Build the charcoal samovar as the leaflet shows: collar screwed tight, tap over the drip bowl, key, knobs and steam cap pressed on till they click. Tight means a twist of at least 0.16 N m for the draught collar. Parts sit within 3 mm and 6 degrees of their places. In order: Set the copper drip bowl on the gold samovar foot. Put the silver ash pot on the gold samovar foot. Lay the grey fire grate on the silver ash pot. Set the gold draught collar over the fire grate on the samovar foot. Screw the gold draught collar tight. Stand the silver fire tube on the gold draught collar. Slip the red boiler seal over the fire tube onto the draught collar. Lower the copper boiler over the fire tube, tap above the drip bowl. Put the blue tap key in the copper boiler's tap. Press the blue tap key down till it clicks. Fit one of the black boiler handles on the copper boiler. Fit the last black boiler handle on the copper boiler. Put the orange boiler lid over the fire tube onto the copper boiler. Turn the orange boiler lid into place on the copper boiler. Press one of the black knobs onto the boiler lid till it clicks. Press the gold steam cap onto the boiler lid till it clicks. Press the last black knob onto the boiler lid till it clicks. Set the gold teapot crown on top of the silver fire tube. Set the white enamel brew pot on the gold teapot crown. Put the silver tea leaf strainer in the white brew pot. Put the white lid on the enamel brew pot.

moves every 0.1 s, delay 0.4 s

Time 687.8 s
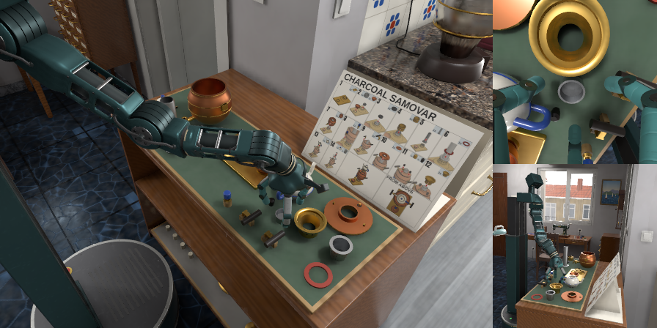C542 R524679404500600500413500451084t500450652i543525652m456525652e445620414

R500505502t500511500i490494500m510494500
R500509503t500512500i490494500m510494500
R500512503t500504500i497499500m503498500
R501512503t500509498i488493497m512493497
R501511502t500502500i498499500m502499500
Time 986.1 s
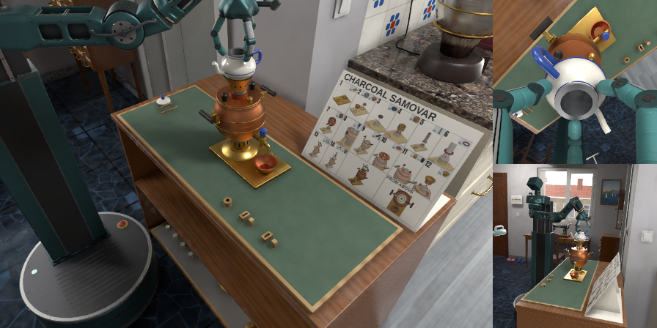C542 R494604477498600497448496414065t500459653i535520652m465520652e429579456

hold
hold
R493497509500499499500t500502499i499500500
R486495520500497499500t500508499i494497500m506497500
R477498534500495499500t500513500i490494500m510494500
R471504544500493499500t500512500i490494500m510494500
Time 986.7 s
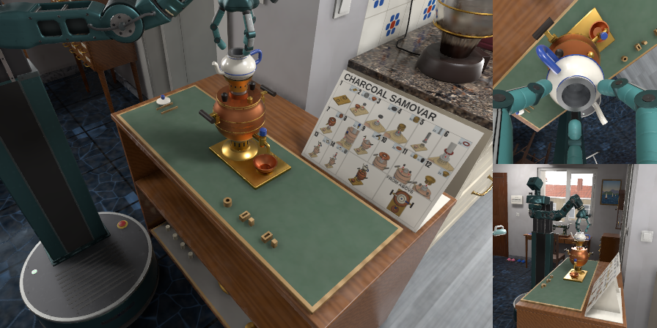C542 R494599477498600497448496414065t500459653i535520652m465520652e429575456

R469515548501491500500t500511500i490494500m510494500
R469524546502490501500t500505500i496498500m504498500
R469532541502489501500t500504500i496498500m504498500
R469537537502488501500t500501500i499499500m501499500
R469541535501487502500t500508497i489494496m511494496
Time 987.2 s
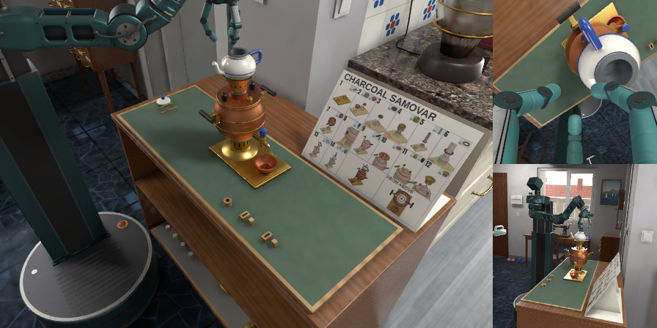C542 R483600493501600497456498410042t500472652i526515652m474515652e427584465

R468542533501486501500t500501500i498499500m502499500
R466542531500485501500t500505499i494496498m506496498
R465541528500485501500t500511495i486492493m514492493
R464540528500485501500t500498501i502501501m498501501
R464540527500485500500t500494502
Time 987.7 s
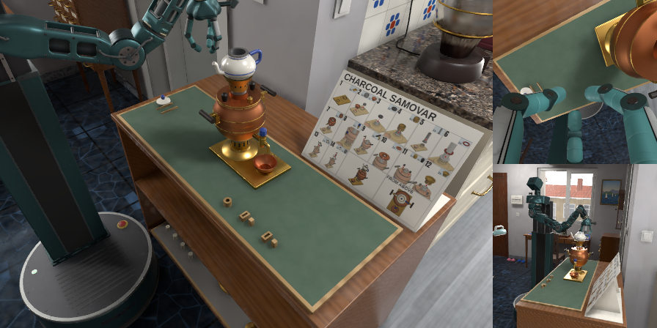C542 R467619514500600500477500403024t500480651i518510651m482510651e419603477

R464541527500484500500
R463542528500484500500
R464541528500484500500
R464541527501485500500
R464541526501485500500
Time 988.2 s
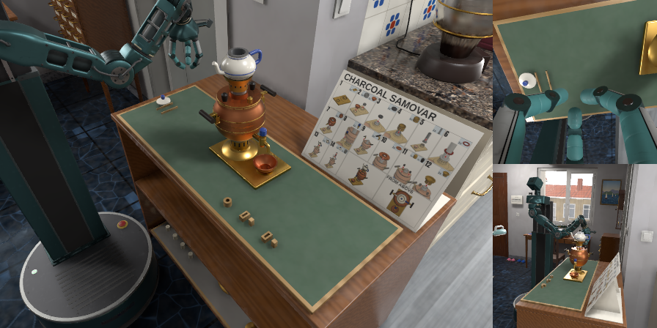C542 R448641529500600499505499400023t500480652i517510651m483510651e405621483

R465540526501485500500
R468536524501486500500
R473531520500488500500
R481522514500491500500
R488513508501495500500
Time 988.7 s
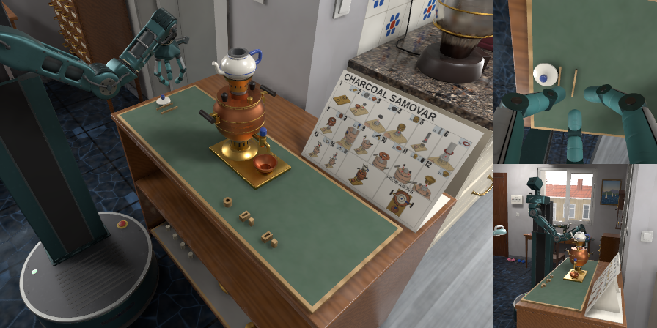C542 R428663544500600499534499406028t500478652i519511652m481511652e391633487

R494506504501498501500
hold
hold
hold
R500510500
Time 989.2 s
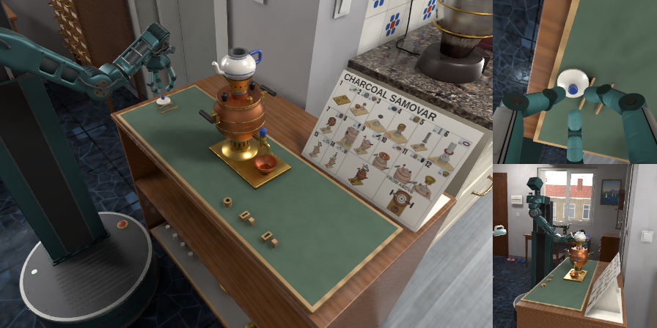C542 R417676552500600500549500413028t500478652i519511652m481511652e384636490

R500520500
R500521499
R500515500500500499500
R500508500
hold
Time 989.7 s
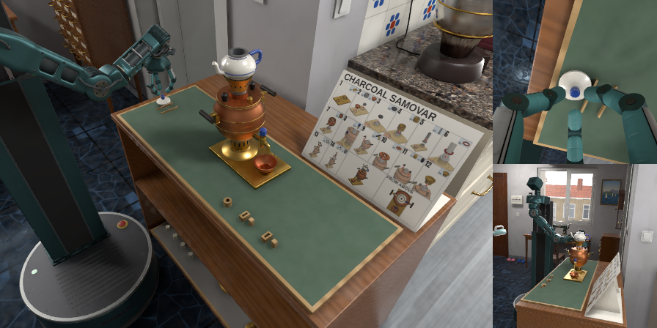C542 R417679553500600500549500413028t500478652i519511652m481511652e383636490

hold
Rt500503500i498499500m502499500
Rt500505500i497498500m503498500
hold
Rt500505500i496498500m504498500
Rt500505500i496498500m504498500
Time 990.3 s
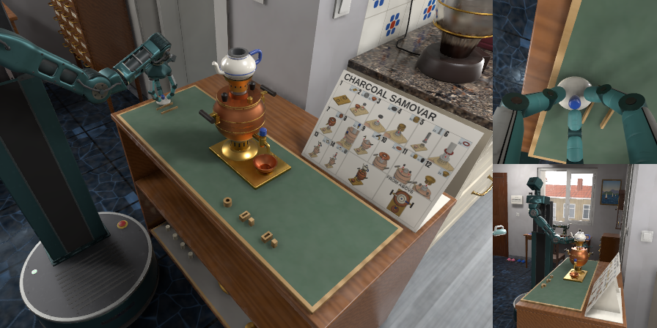C542 R417684553500600500549500413028t500478652i519511652m481511652e382638489

Rt500505500
Rt500505500i496498500m504498500
Rt500500499i496498500m502499500
Rt500501500i499500500m501500500
Rt500506497i494497496m506496496
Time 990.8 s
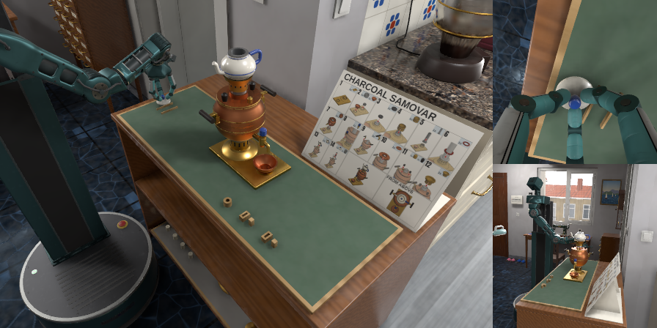C542 R417684553500600500549500413015t500485652i514508652m486508652e382638489

R500499500t500511495i489494493m512493493
R500492500
R500485500
R500483500
R499486500
R500491500
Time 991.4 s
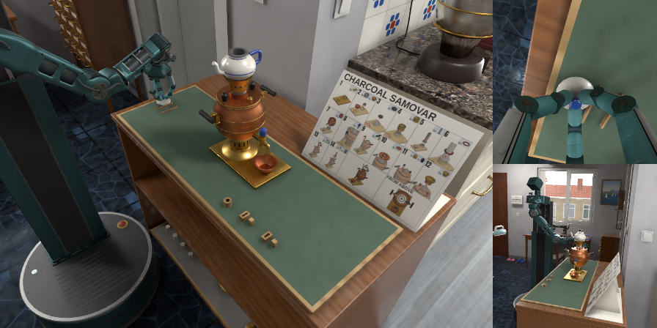C542 R417684553500600500549500413011t500488652i512507652m487507652e382638489

hold
hold
hold
R507492495500503500500
R515482489500506500500
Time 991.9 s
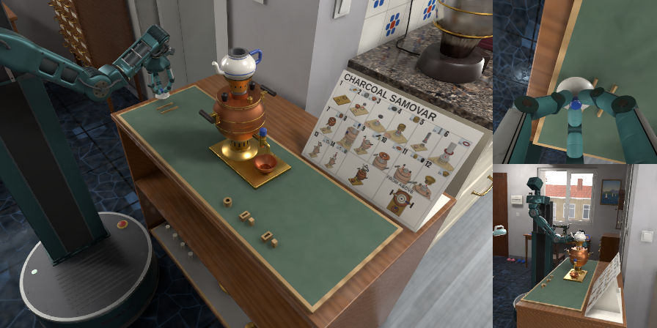C542 R417677553500600500549500413011t500488652i512507652m487507652e383637489

R525470481500510500500
R532463476500513501500
R535459473500515501500
R536457472500515500500i489494494m512493493
R536457472500515500500
R536457473499515500500t500510495m512492493
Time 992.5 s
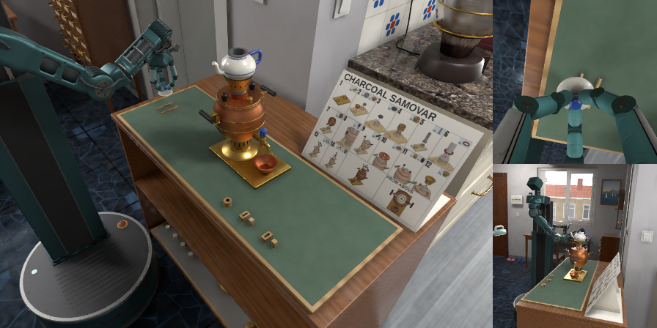C542 R423670548500600500542500409010t500488652i512507652m487507652e386635488

R536457473499516500500
R537457472500516500500
R537457471501515500500
R536457472501515500500i488493493m512492493
R536457471501515501500t500511495m513492493
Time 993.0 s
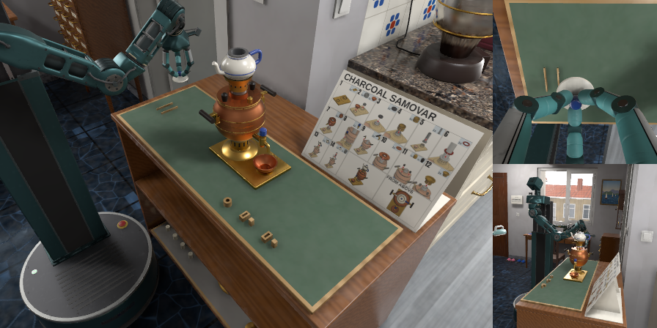C542 R442647533500600501515501401010t500488652i512507652m487507652e400626484

R535456470501514501500
R533456469500513500500
R531456467499513499500
R529457465499513500500
R529459462499512500500
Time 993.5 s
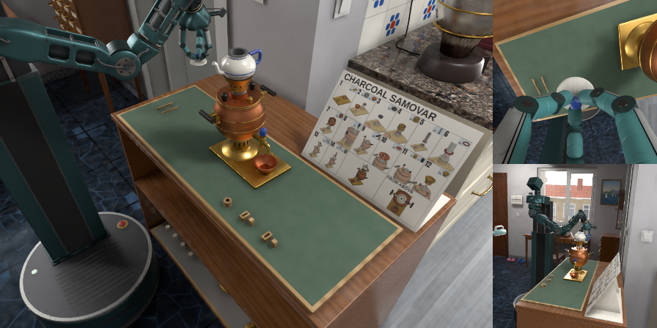C542 R462624518499600502486502401010t500488652i512507652m487507652e415610478

R529465457498511499500
R530472453498510499500
R528482455499509499500
R524490460499507500500t500511494i487492492m514491491
R518497471500505500500t500512494i486492492m515491491
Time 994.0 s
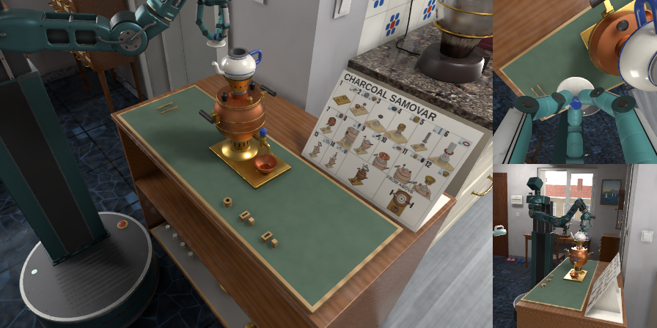C542 R479601500498600502463501407010t500488652i512507652m487507652e426587469

R511500482500503499500m515490491
R505501492m515490491
hold
hold
R500500500
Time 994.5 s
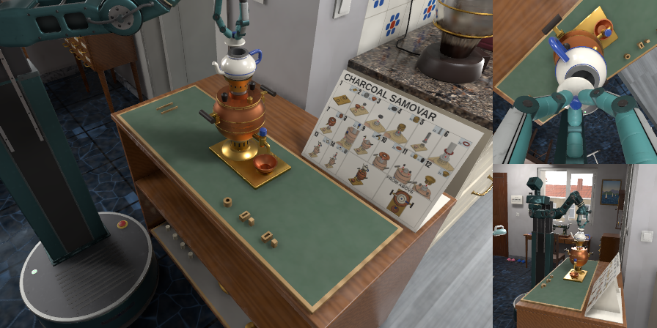C542 R492593478498600500449499414010t500488652i512507651m488507652e429571456

hold
R500501500
R500506501
R501511502
R501513502
R500512500
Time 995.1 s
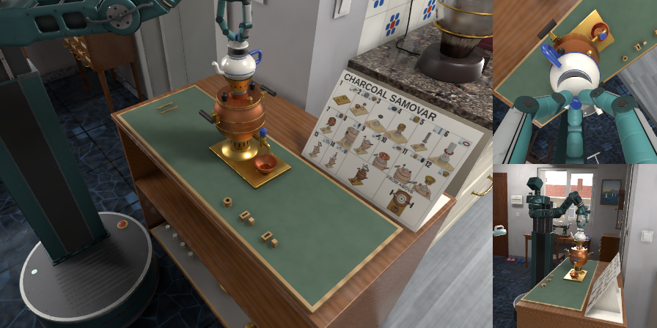C542 R494593476499600500448499414010t500488652i512507651m488507652e430570455

R500507500
R500502500
hold
hold
Rt500509495i489493494m511492493
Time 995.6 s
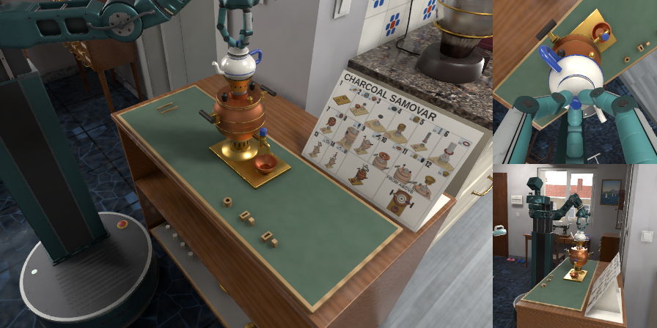C542 R494598476499600500448499414010t500488652i512507651m488507652e430575455

Rt500503498i496498498m504497498
R500500500t500499500i501500500m499500500
Rt500499500i501501500
Rt500498500i502501500m499501500
Rt500498500i502501500m498501500
Rt500493500i505503500m495503500
Rt500488500i510506500m490506500
Rt500484500i514508500m486508500
Rt500482500i516509500m484509500
Rt500482500i517510500m483510500
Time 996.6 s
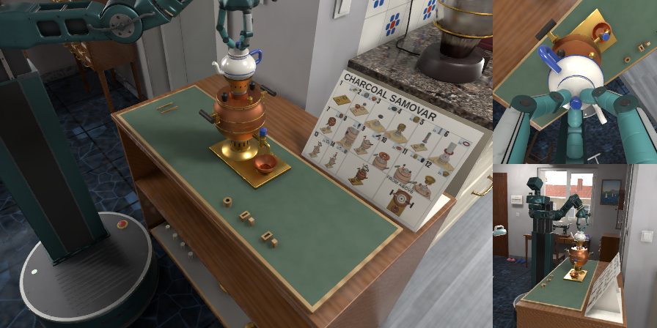C542 R494598476499600500448499414015t500485652i514508652m485508652e430575455

Rt500482500i517510500m483510500
Rt500484500i515509500m485508500
Ri509505500m491505500
hold
hold
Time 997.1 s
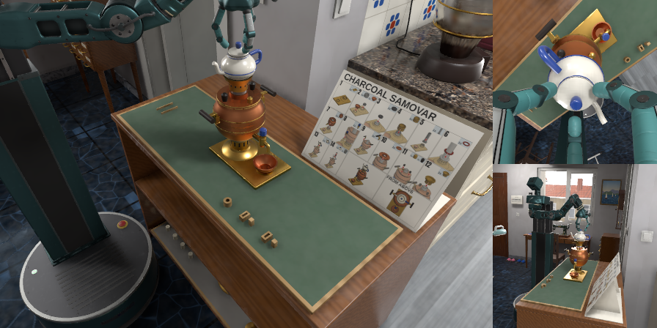C542 R494598476499600500448499414058t500463652i532518652m468519652e430575455

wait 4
R500498499
R500489499
R499478501500501500500
R495468510500505500500
R490464521500510500500
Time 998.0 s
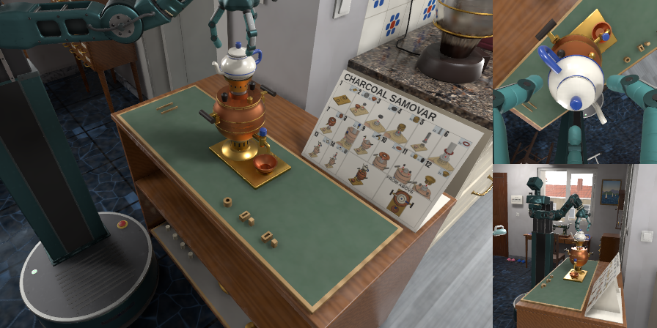C542 R494598476499600500448499414089t500447652i546526652m454527652e430575455

R485460532500515500500
R483458538500518500500
R484461536500518500500
R486468531500515500500
R489477522500511500500
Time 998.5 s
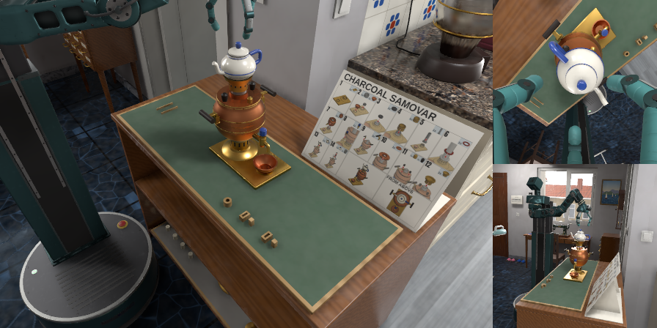C542 R492586480499600500442499419089t500447652i546526652m454527652e429566458

R493486513500507500500
R497494505500504500500
R500498502
hold
hold
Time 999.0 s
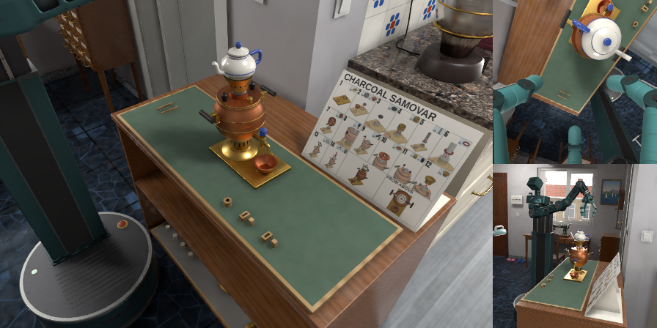C542 R484568498499600501421499438089t500447652i546526652m454527652e424553471

hold
hold
R500500499
hold
hold
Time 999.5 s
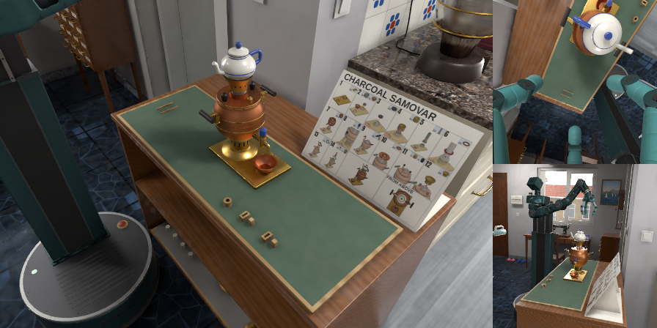C542 R484566499499600501419499441089t500447652i546526652m454527652e423551472

hold
hold
hold
hold
hold
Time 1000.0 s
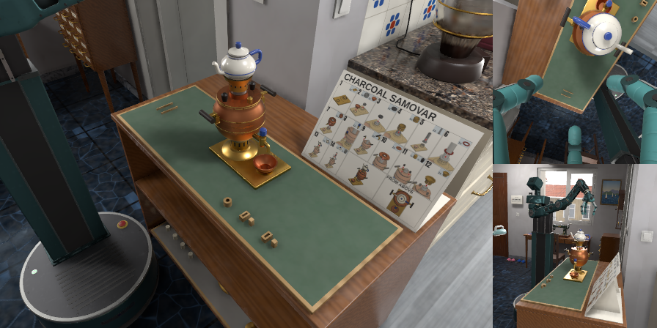C542 R484566499499600501419499441089t500447652i546526652m454527652e423551472

done
